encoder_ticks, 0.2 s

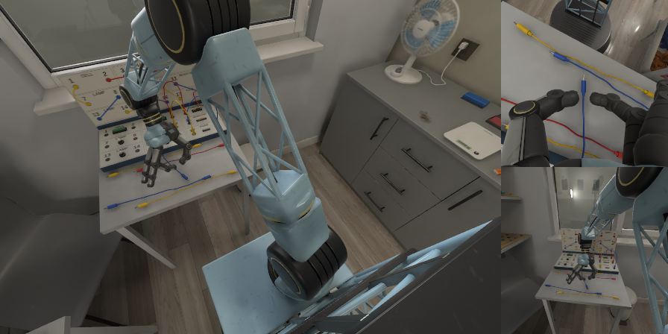R joints -12 33 9 101 0 76 -91, 559 195 59, -48 -10 -87, -35 93 9, 17, tips 0 -21 158, 30 123 159, 0 19 160, -30 124 157. Torso joints 329. Base. Camera 7 170 692, 53 -27 -80, -46 -89 0
1907,2423,2153,3195,2047,2909,1018,17,0,-21,158,30,123,159,0,19,160,-30,124,157,329,0,0,2048

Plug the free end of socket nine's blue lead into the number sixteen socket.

1905,2430,2155,3201,2048,2907,1019,18,0,-22,158,30,124,158,0,20,160,-30,126,156,329,0,0,2048
